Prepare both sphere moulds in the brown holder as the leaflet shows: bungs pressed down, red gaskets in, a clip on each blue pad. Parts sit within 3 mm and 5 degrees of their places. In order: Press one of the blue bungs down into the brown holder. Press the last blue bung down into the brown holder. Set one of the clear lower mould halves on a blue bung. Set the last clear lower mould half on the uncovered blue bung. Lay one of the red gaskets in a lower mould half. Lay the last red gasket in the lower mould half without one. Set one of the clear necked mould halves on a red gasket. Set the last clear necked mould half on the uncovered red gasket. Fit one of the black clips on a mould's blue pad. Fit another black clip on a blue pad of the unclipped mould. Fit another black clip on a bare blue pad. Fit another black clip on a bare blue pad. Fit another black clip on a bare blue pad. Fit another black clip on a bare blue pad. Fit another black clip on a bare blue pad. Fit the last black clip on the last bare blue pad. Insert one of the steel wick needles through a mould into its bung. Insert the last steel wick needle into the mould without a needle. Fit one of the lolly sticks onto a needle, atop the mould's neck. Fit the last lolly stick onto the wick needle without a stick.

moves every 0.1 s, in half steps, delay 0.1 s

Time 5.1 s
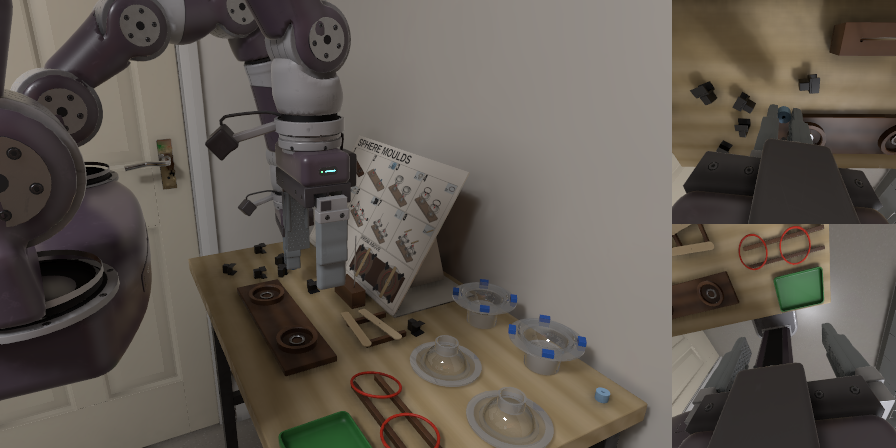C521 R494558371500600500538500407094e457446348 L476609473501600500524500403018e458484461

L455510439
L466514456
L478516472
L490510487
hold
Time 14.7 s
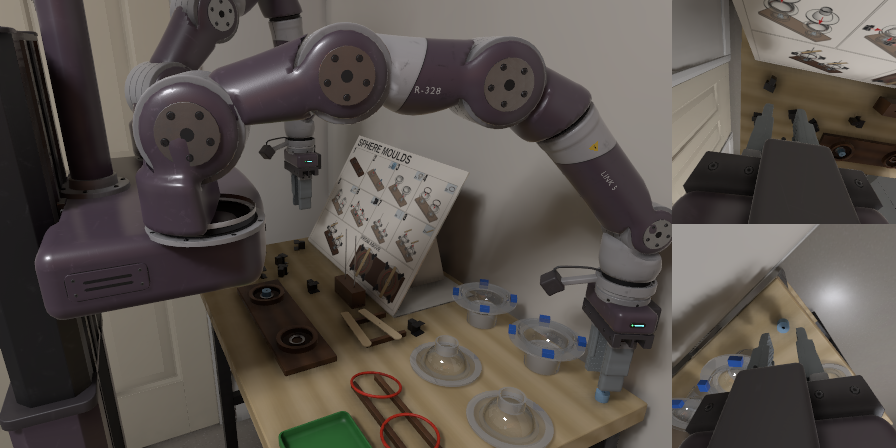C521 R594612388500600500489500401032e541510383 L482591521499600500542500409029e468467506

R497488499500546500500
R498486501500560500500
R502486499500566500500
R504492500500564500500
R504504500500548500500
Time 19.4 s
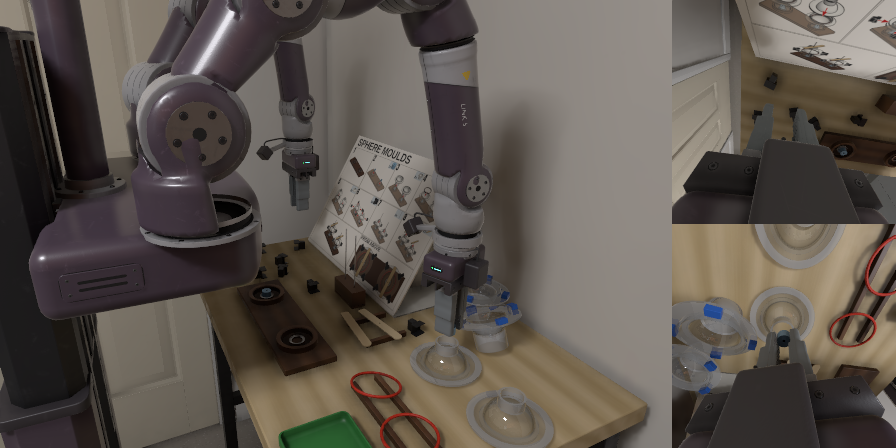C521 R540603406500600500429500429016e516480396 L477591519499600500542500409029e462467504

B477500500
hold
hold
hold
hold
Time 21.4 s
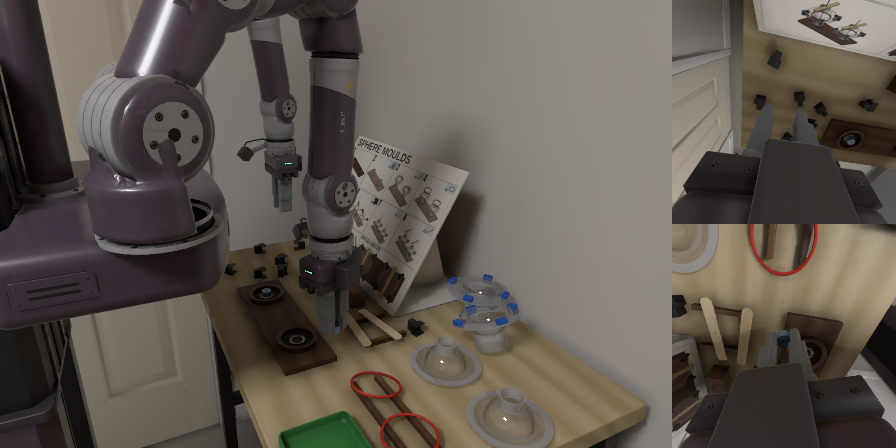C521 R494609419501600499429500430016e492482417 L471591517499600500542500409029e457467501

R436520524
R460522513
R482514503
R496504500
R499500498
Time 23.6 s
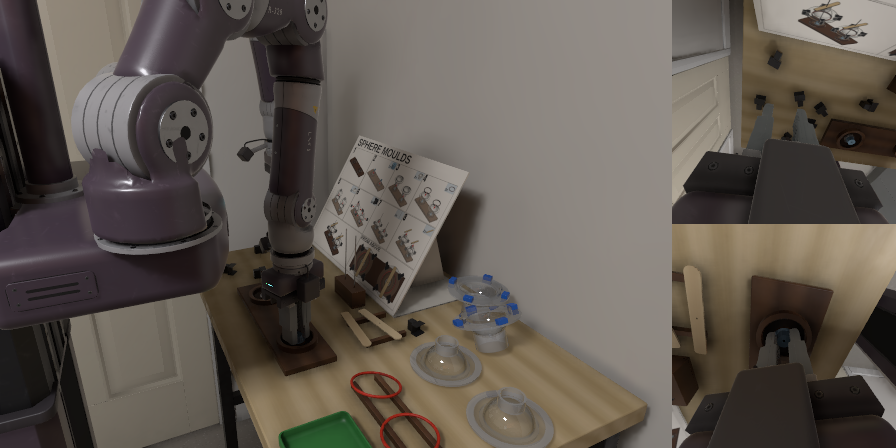C521 R484617423500600500429500430016e485490426 L471591517500600500542500409029e457467501

R498502496500500500515
R498502496500500500509
hold
hold
hold
R498500496
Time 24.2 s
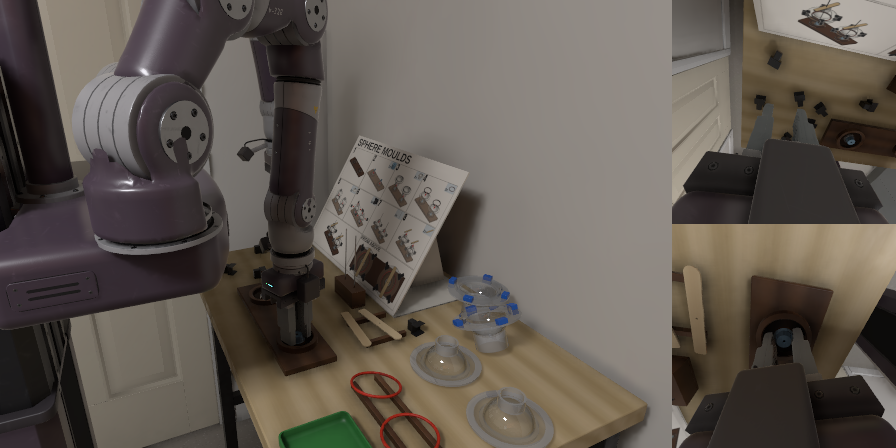C521 R484617423500600500429500430025e485490426 L471591517500600500542500409029e457467501

hold
hold
hold
R498482496
R502464495501498502540
R526458494501486502540
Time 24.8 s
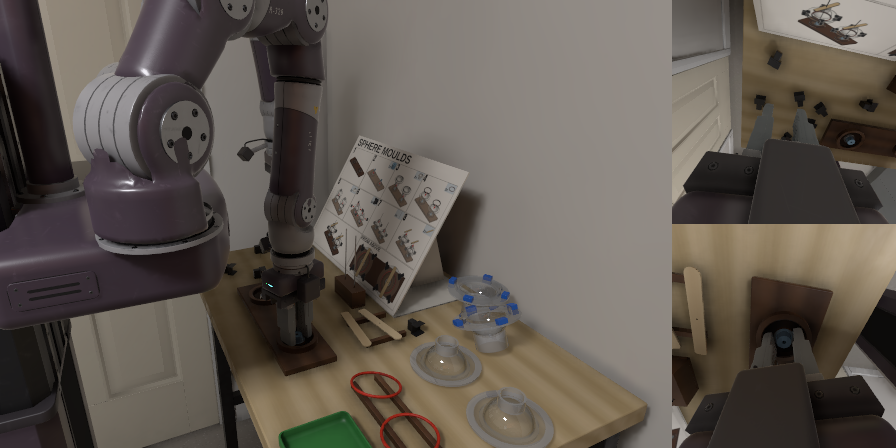C521 R484614422500600500429500430025e485486424 L471591517499600500542500409029e457467501

R554464490500474500540
R581472486500468500528
R597480483500466500500
R603486483500464500500
R604486485500464500500e553496456 Le501500502
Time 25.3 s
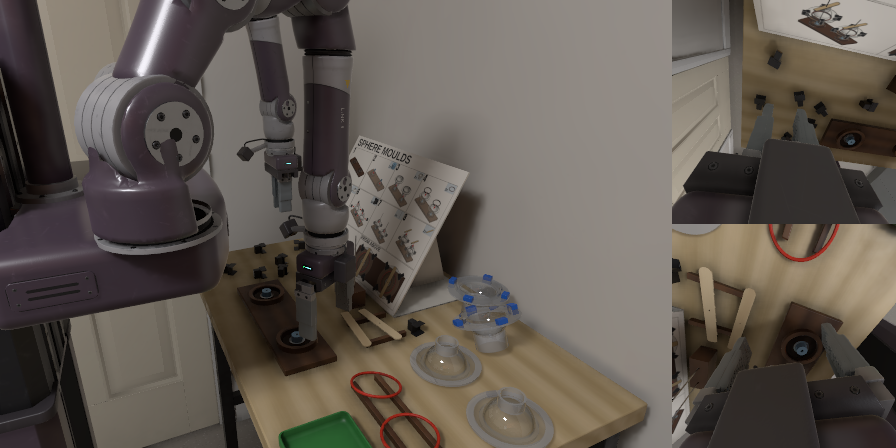C521 R499607420500600500446500416094e495480415 L471591517500600500542500409029e457467501

R607484486500464500500
R605482486502464499500
R604486478499464498500
R607486481499464498500
R605486482499464498500
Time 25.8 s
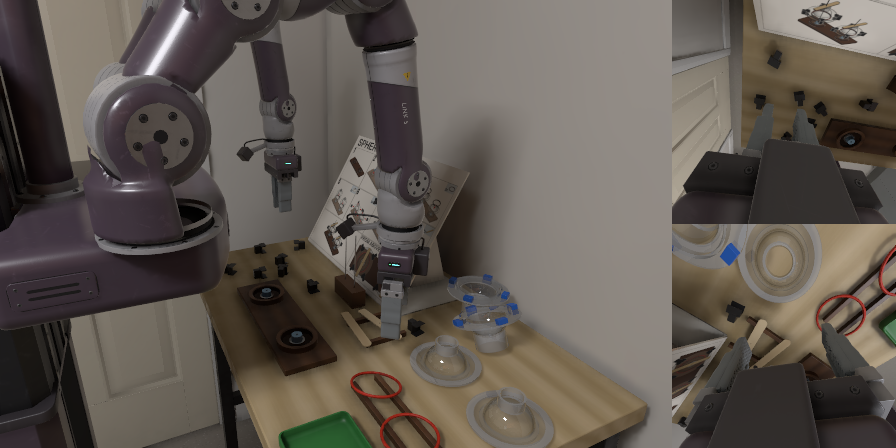C521 R530603415499600500480500402094e510481402 L471591517500600500542500409029e457467502

R605486482499464498500
R603486483499464498500
R602486484499464498500
R602486484501464497500
R603486483501466497500
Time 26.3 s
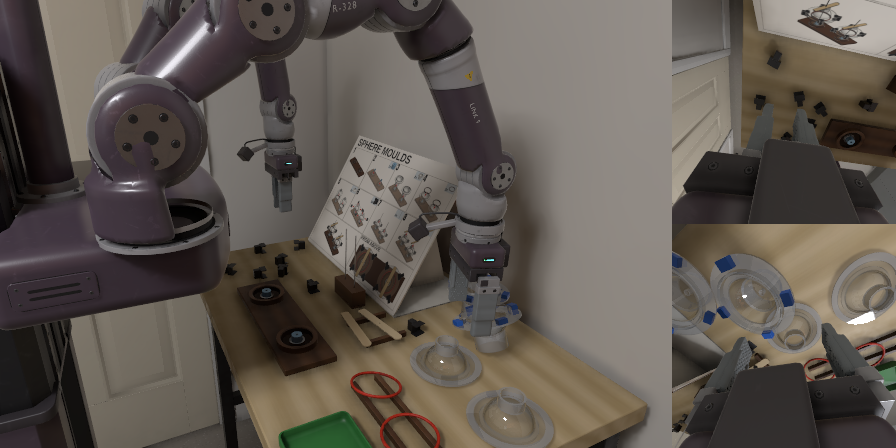C521 R558600411499600500514500401094e519488395 L471591517500600500542500409029e457467502

R599488482499466498500
R591492484499468498500
R566504487499478498500
R540512492501486497500
R520510496
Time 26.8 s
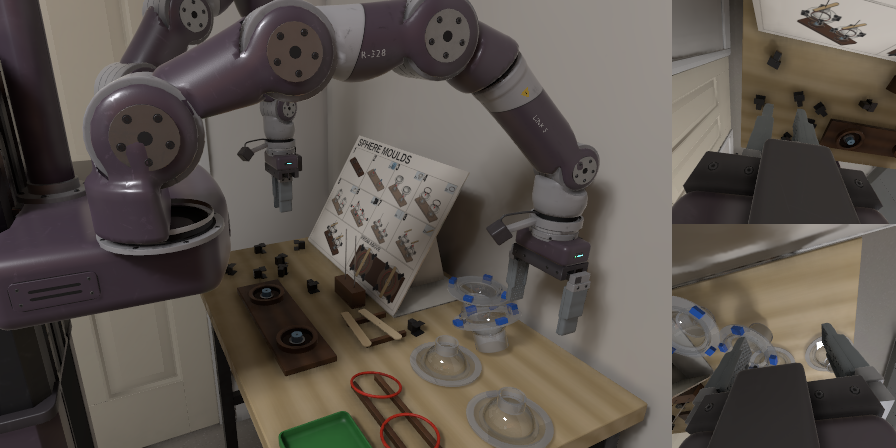C521 R579598408498600500538500408094e526500392 L471591517500600500542500409029e457467502

hold
R499500498499500498500
hold
R497496499
R496484500495494498500
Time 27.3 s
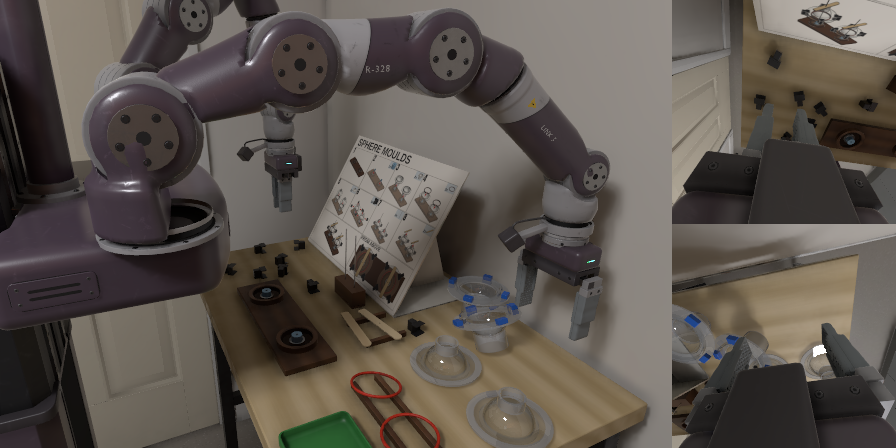C521 R582600407499600500541500409094e527502392 L471591517499600500542500409029e457467502

R490470502490488498500
R477468512486478497500
R462476523481470497500
R454490530479466496500
R452500535478466494500
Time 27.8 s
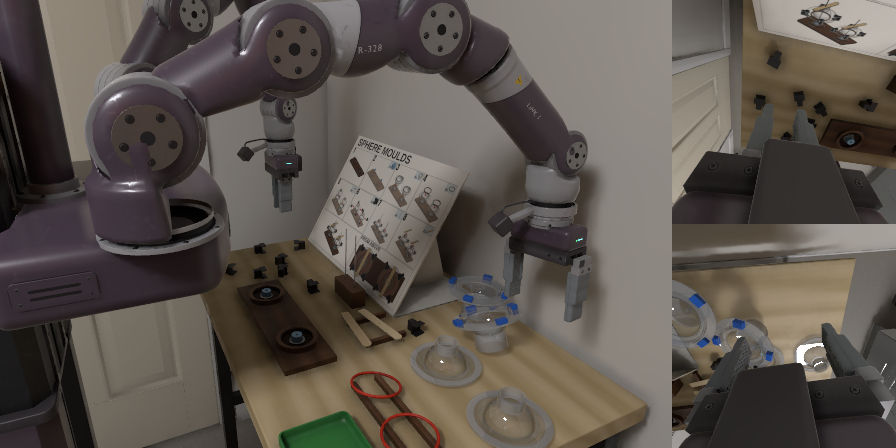C521 R576594411504599488557488419094e522494399 L471591517499600500542500409029e457467502

R453504537478466494500
R453504537480466493500
R456508534484468492500
R462512529485472491500
R470516521489478494500
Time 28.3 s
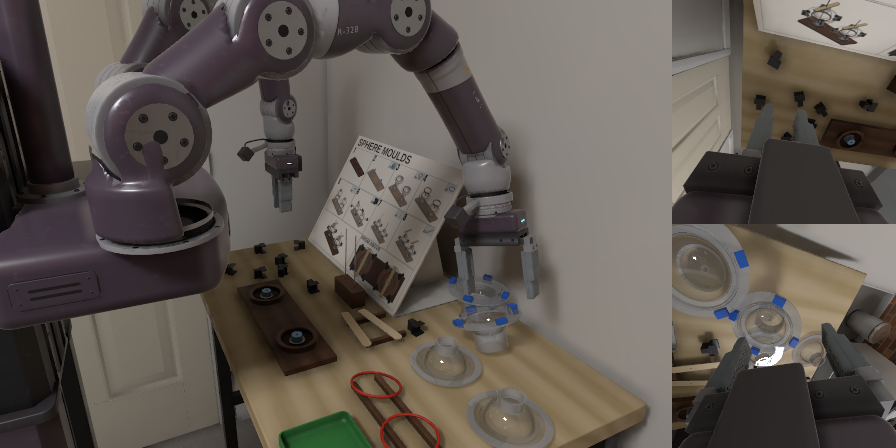C521 R566595420515595474576472441094e515491409 L471591517499600500542500409029e457467502

R479516513494486496500
R490510506
R496502500
R498498496500500500500
R498498496
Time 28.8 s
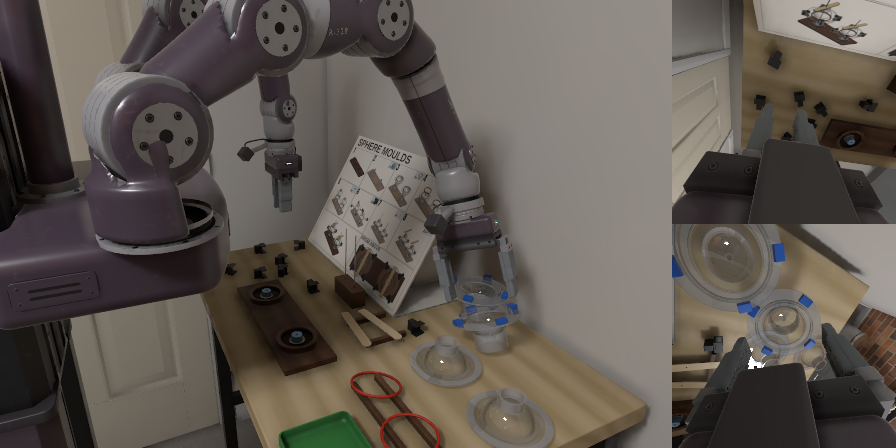C521 R561599423522593471581466452094e511492414 L471591517499600500542500409029e457467502

R498500496
R500510494
R502520490501502502500
R504524488
R504524488
R502520490
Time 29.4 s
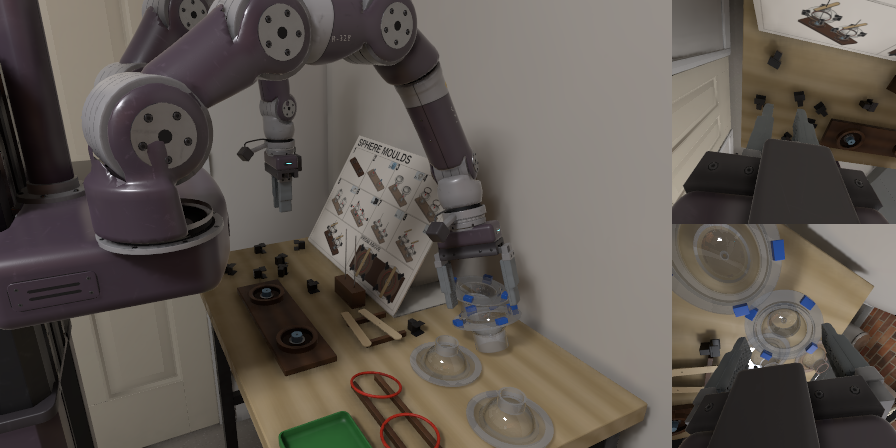C521 R562603422521593471581467451094e513496413 L471591517500600500542500409029e457467502

R501516493
R500508496
R499502498
hold
R499498498500500500460
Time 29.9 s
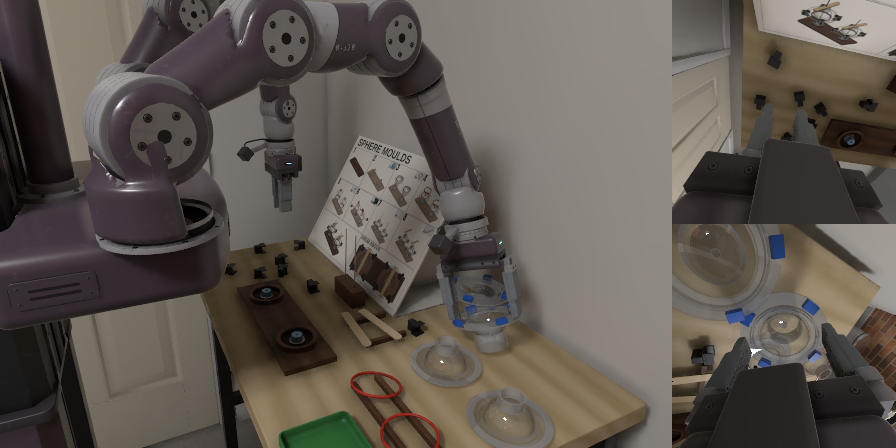C521 R562606421521593471581467451094e514498413 L471591517500600500542500409029e457467502

R499498498500500500460
R499498498500500500460
hold
R497498497500500500460
R497498497500500500490
R499498498500500500490
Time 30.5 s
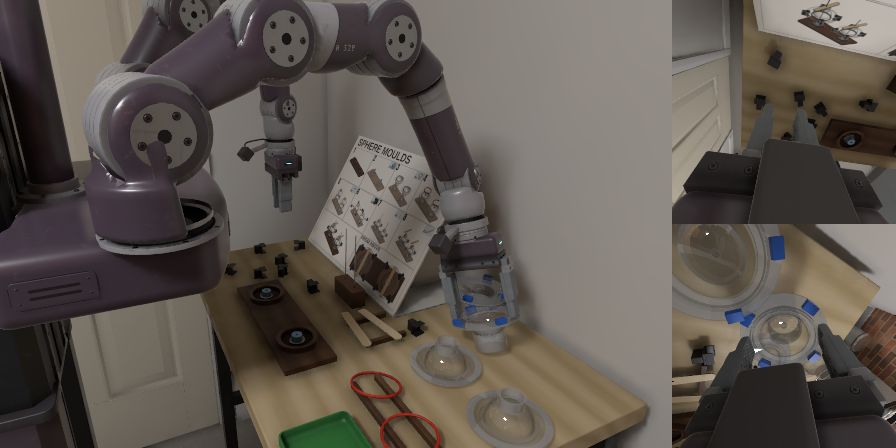C521 R562606421521593471581467451085e514498413 L471591517499600500542500409029e457467502

R499498498500500500490
hold
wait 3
R499498492
R501498487
R501496482503500501500
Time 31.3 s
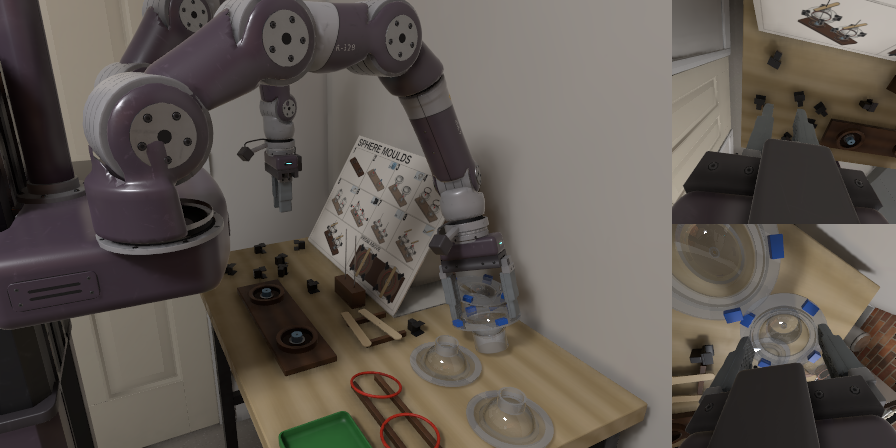C521 R562606420520593471581467451085e514498413 L471591517499600500542500409029e457467502

R502492480509500505500
R499484483515500511500
R496478486520500516500
R494468492524500516500
R490458496527500517500
